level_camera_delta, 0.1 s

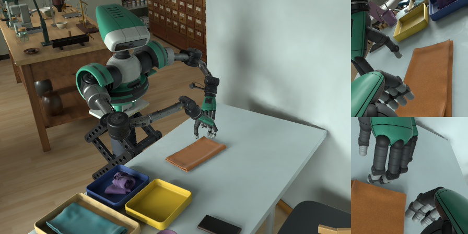R 81 960 1593, -10 99 -1, 91 10 40, 49, tips 15 15 124, 21 79 125, 4 79 125, -13 80 121, -27 81 109. L 98 969 1730, -5 99 -10, 22 11 97, 49, tips 15 -15 124, 21 -79 125, 4 -79 125, -12 -80 122, -28 -82 110. Base. Camera 1075, -3 47 88, 100 6 0

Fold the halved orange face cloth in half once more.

R522505513498486500499t499500500i500500500m500500500r500500500l500500500 L500505497498519499501t500500500i500500500m500500500r500500500l500500500 B500500500
